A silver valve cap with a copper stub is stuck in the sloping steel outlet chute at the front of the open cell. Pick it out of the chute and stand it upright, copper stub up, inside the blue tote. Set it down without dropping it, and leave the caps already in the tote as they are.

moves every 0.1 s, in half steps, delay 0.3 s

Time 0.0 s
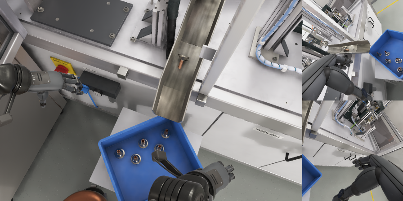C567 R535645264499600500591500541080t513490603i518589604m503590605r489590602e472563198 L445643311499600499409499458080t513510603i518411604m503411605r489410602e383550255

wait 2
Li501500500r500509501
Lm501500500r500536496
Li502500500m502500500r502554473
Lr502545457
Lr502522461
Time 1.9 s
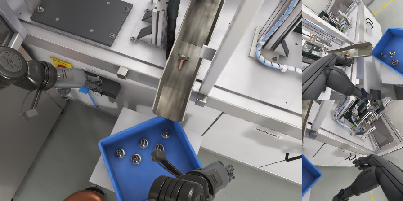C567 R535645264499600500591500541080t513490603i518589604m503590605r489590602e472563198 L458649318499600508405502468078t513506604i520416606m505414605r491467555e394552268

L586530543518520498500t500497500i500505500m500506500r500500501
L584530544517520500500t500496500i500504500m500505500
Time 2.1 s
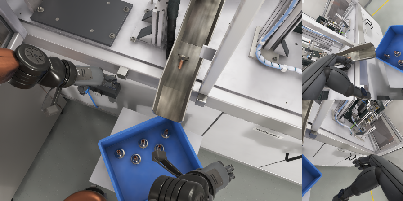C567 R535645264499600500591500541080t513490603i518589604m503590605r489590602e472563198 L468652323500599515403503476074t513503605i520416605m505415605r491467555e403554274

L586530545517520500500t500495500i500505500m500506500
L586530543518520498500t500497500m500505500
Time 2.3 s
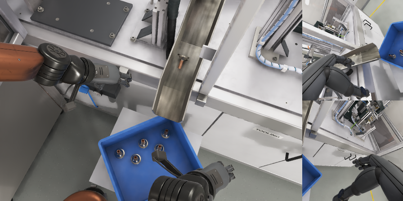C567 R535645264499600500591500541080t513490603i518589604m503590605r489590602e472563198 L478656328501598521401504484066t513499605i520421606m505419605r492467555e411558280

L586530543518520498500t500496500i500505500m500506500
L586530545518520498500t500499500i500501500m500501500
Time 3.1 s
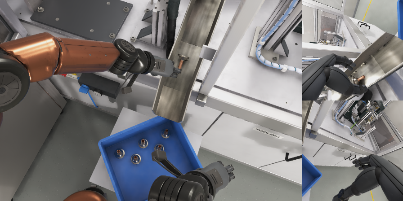C567 R535645264499600500591500541080t513490603i518589604m503590605r489590602e472563198 L516671348510589544401504516048t513490605i520429605m505429605r491466555e441583294

L519532539513514500500t500496500i500505500m500505500r500500501
R499498497 L506518524509508499500t500496500i500505500m500505500
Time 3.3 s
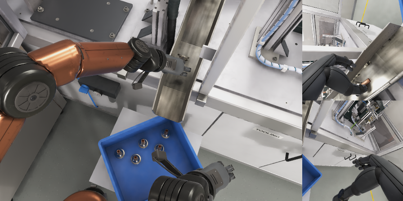C567 R535645264499600500591500541080t513490603i518589604m503590605r489590602e472563198 L525675353515586548403503524047t513491605i520431605m505432605r491466555e448592296

L501508509t500496499i500503499m500503499r500499500
Lt500490498i500505499m500505499r500500498
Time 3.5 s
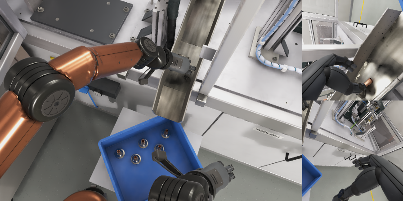C567 R535645264499600500591500541080t513490603i518589604m503590605r489590602e472563198 L530681359518583552405501532038t513486605i520434606m505435605r491467555e452602298

Lt500497500i500502500m500502500r500500499
Lt500501501i500500501m500500501r500500501
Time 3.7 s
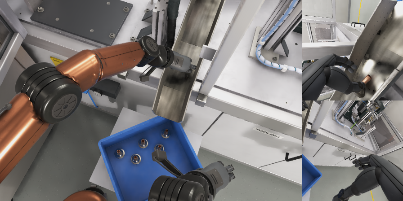C567 R535645264499600500591500541080t513490603i518589604m503590605r489590602e472563198 L531683362520581554406500535034t513484605i520437606m505438605r491466556e453607299

L499500504t500504501i500499501r500500501
L497502507
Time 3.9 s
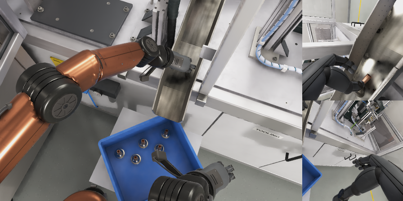C567 R535645264499600500591500541080t513490603i518589604m503590605r489590602e472563198 L531683362520581555406500535028t513480604i519439605m505440605r491466555e452608299

L497504507
L496504509
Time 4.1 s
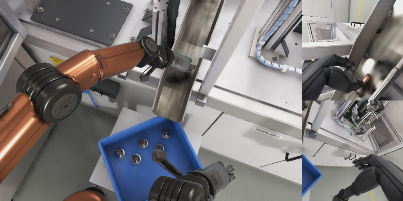C567 R535645264499600500591500541080t513490603i518589604m503590605r489590602e472563198 L531683362520581555406500535025t513479604i520440605m505441605r491466555e452608299

L496504509
L496504509
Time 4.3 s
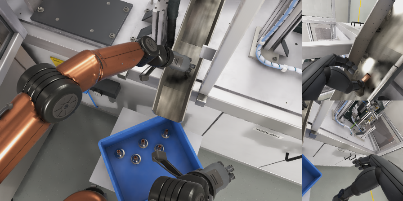C567 R535645264499600500591500541080t513490603i518589604m503590605r489590602e472563198 L531684363521581555406500535028t513481605i520439606m505440606r491466556e452609299

L496504509
L496506509
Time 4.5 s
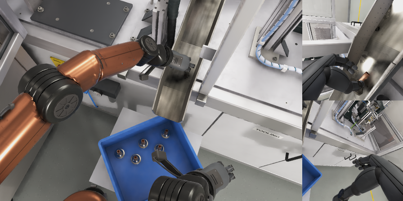C567 R535645264499600500591500541080t513490603i518589604m503590605r489590602e472563198 L530684364520581555406500535029t513481605i520439606m505440606r491466556e453610300

L500506506
L502506505
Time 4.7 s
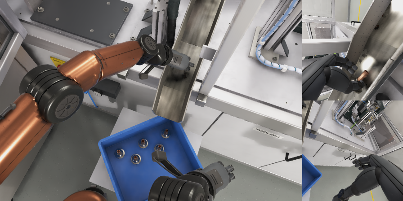C567 R535645264499600500591500541080t513490603i518589604m503590605r489590602e472563198 L530685365521581555406500535029t513481605i520439606m505440606r491466556e453611300

L502508505
L502510507
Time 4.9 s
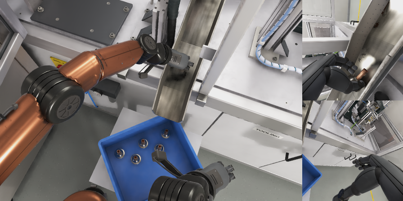C567 R535645264499600500591500541080t513490603i518589604m503590605r489590602e472563198 L530685366520581555406500535029t513481605i520439606m505440606r491466556e453612300

L502508507
L502508505
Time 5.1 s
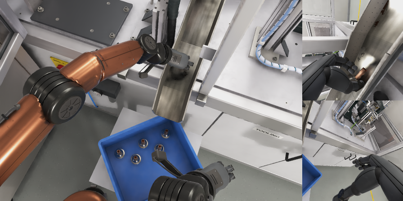C567 R535645264499600500591500541080t513490603i518589604m503590605r489590602e472563198 L530686366520581555406500535029t513481605i520439606m505440606r491466556e453614300

L502508505
L503506503
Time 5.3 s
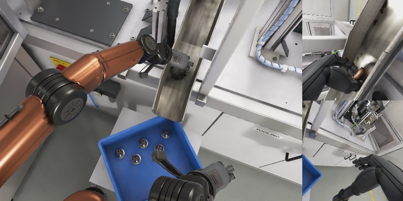C567 R535645264499600500591500541080t513490603i518589604m503590605r489590602e472563198 L530687367520581555406500535029t513481605i520439606m505440606r491466556e453616300

L498498499
Li501499500
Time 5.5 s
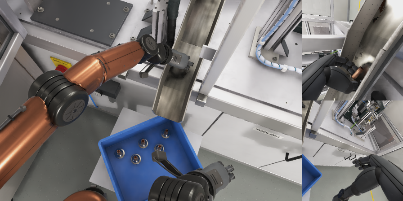C567 R535645264499600500591500541080t513490603i518589604m503590605r489590602e472563198 L531688368520581555406500535029t513481605i520439606m505440606r491466556e454618301

hold
L501500498
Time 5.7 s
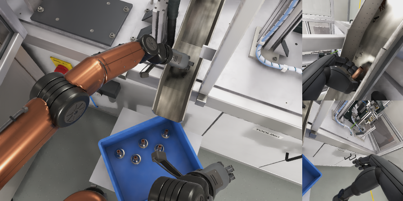C567 R535644264499600500591500541080t513490603i518589604m503590605r489590602e472563198 L531688368521581555406500535028t513481605i519441605m505440606r491466556e454620300

hold
hold
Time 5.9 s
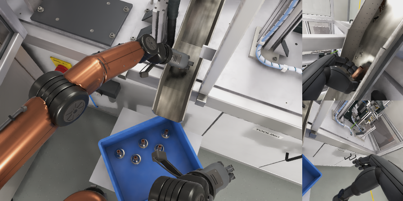C567 R535645264499600500591501541080t513490603i518589604m503590605r489590602e472563198 L531688368521581555406500535029t513481605i520440606m505440606r491466556e453618301

hold
L501498498t500494500i500505500m500506500
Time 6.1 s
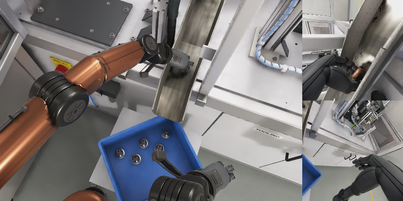C567 R535645264499600500591500541080t513490603i518589604m503590605r489590602e472563198 L531688368521581555406500535028t513481605i520440605m505440606r491466556e454619301

hold
L501498498t500494500i500506500m500506500
Lt500495500i500506500m500506500
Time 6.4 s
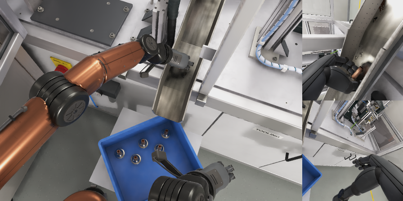C567 R535645264499600500591500541080t513490603i518589604m503590605r489590602e472563198 L531688368521581555406500535028t513481605i520440605m505440606r491466556e454619301

Lt500495500i500506500m500506500
Lt500495500i500506500m500506500
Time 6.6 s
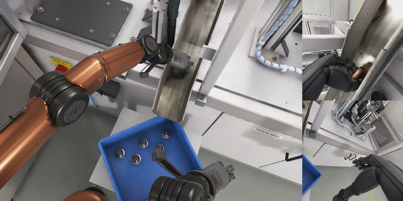C567 R535645264499600500591500541080t513490603i518589604m503590605r489590602e472563198 L531688368520581555406500535019t513477605i520444605m505445606r491466556e454618300

Li500506500m500501500
L500500500t500500499i500506500m500500499
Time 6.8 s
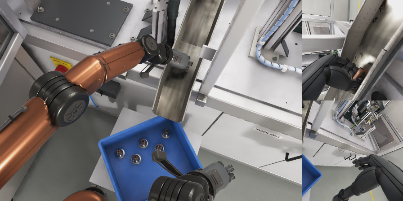C567 R535645264499600500591500541080t513490603i518589604m503590605r489590602e472563198 L531688368521581555406500535014t513474605i520447606m505448606r491466556e454618300

Lt500495498i499502499m500504498
Lt500489497i498504498m500507498r500500498
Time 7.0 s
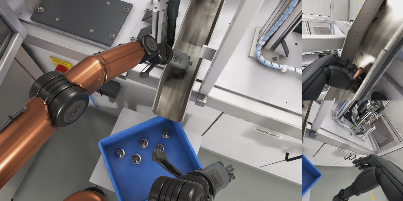C567 R535645264499600500591500541080t513490603i518589604m503590605r489590602e472563198 L531688368521581555406500535010t513473605i520450606m505450606r491466556e454618300

Lt501486496m500507497
Li499504498m500505498r500500497
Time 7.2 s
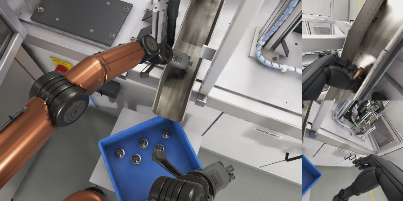C567 R535645264499600500591500541080t513490603i518589604m503590605r489590602e472563198 L531688368521581555406500535010t513474605i521452606m505450606r491466556e454618300

Lt501489497i499505498
Lm499505498r500500498
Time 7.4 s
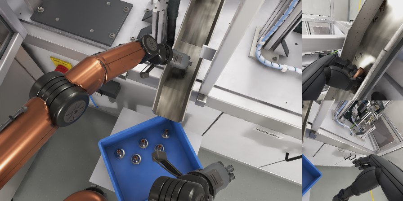C567 R535645264499600500591500541080t513490603i518589604m503590605r489590602e472563198 L531688368521581555406500535007t513472605i520452606m505452606r491466555e454618300

Lr500500498
hold
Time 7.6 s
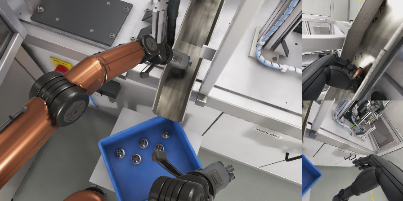C567 R535645264499600500591500541080t513490603i518589604m503590605r489590602e472563198 L531688368521581555406500535007t513471604i520451606m506452605r491466553e454618300

Lr500500498
hold
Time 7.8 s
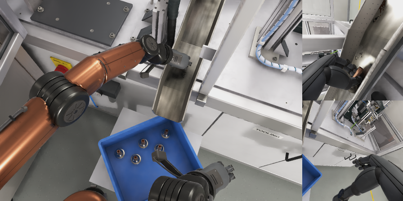C567 R535645264499600500591500541080t513490603i518589604m503590605r489590602e472563198 L531688368521581555406500535006t513471604i520451605m505452606r492466552e454618300

Lt500490497r500499498
L500498500
L500494500497500501500t500492497r500499498
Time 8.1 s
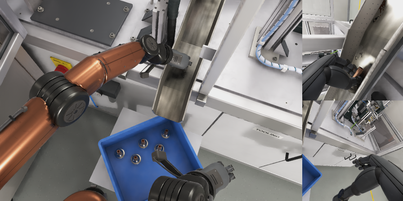C567 R535645264499600500591500541080t513490603i518589604m503590605r489590602e472563198 L531688368521581555406500535006t513471605i519451605m505452606r492466550e454618300

L500488500i500505498m500504498
L502486501497500501500t500493498r500499499
L499486502495500502500i500504499
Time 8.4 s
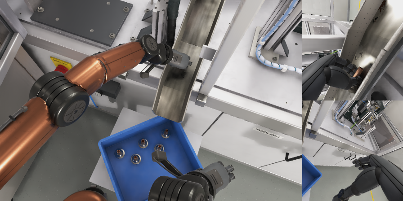C567 R535645264499600500591500541080t513490603i518589604m503590605r489590602e472563198 L531688368520581555406500535006t513471605i519451605m505452606r491465549e454619300

L499488502
L501486503497500501500
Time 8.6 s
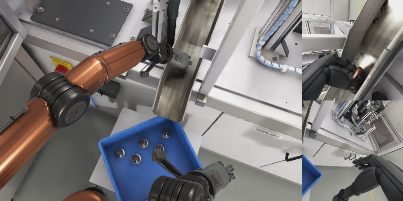C567 R535645264499600500591501541080t513490603i518589604m503590605r489590602e472563198 L531687368520582554406500535007t513471604i520452605m505452606r491465548e454619300

L501486503496500500500t500493498m500504499
L499488502496500500500i499502499
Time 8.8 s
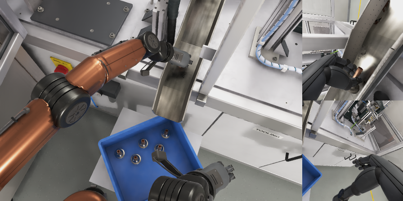C567 R535645264499600500591500541080t513490603i518589604m503590605r489590602e472563198 L531686368519583552406500535006t513471604i520452605m505452605r491464548e454619300

L499494502497500501500t500496499r500500499
Lt500497499m500502499
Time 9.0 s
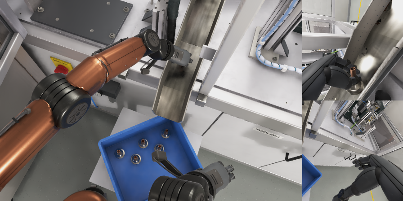C567 R535645264499600500591500541080t513490603i518589604m503590605r489590602e472563198 L531685368519584551406500535001t513467604i520455604m505453605r491464548e455620300

hold
L498498499i500502500
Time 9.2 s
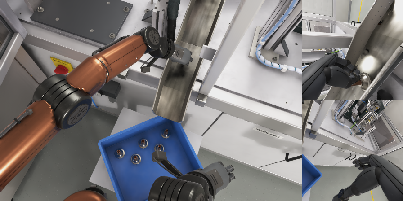C567 R535645264499600500591500541080t513490603i518589604m503590605r489590602e472563198 L531684368519585550406500535000t513464603i520455604m505456604r491464548e455621300

hold
hold
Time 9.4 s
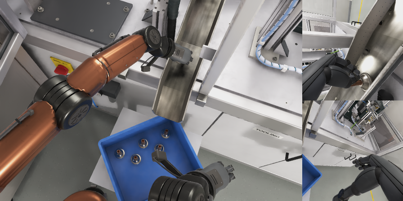C567 R535645264499600500591500541080t513490603i518589604m503590605r489590602e472563198 L532683369519585549406500535000t513464603i519455604m505456604r491464547e455622300

hold
L498498495501498498500t500497499
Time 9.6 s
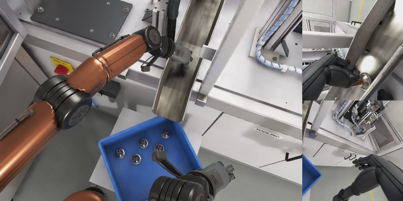C567 R535645264499600500591500541080t513490603i518589604m503590605r489590602e472563198 L531683369518585550406500535000t513463603i519455604m505456604r491464547e455621300

L496498488499496497500
L494498487498494499500t500502500i500498500m500498500r500500502
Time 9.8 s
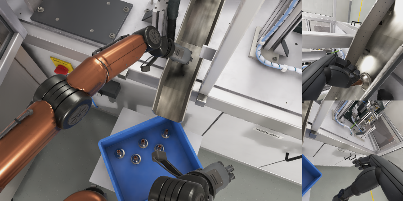C567 R535645264499600500591500541080t513490603i518589604m503590605r489590602e472563198 L531683369518585550406500535000t513463603i519456605m505456604r491464547e455621300

L494498493498492499500t500510501i501491500m500490501r500502505
L493498502496492499500t500516502i500488501m500486502r500503506
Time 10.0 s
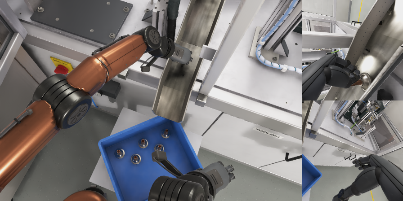C567 R535645264499600500591501541080t513490603i518589604m503590605r489590602e472563198 L531683368519585550406500534000t513463603i519456605m505456604r491464547e455619300

L490498509496492499500t500515502i500487501m500487502r500502506
L494496515496490499500m500492501r500500505
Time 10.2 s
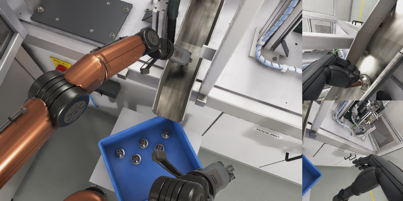C567 R535645264499600500591500541080t513490603i518589604m503590605r489590602e472563198 L530683367518585550405501532000t513464603i519455605m505456604r491464547e454615299

L501494515496490499500i500496500m500497500
L504496512498494499500
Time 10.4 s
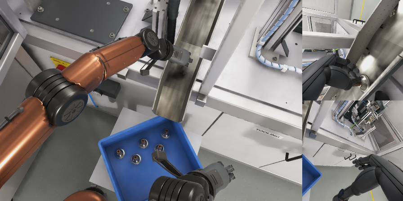C567 R535645264499600500591500541080t513490603i518589604m503590605r489590602e472563198 L530683367517586549404502529010t513471604i520449605m505448605r492466551e454614299

L505496508498496499500
L502498505
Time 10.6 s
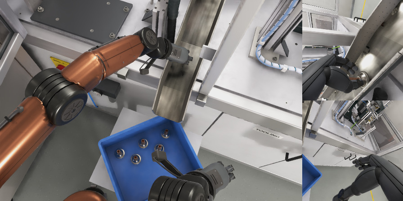C567 R535645264499600500591500541080t513490603i518589604m503590605r489590602e472563198 L529683369515586549403503525024t513479605i520442606m505442606r492467554e454615300

hold
hold
